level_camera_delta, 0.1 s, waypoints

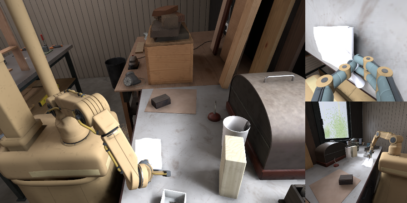R -78 613 471, 3 76 65, -4 66 -75, 0, tips 0 -6 123, 10 3 124, -10 4 124. Camera 644, -5 54 84, 100 9 0

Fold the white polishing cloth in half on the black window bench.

R500460516489500500500t500506497i500494497m500494497
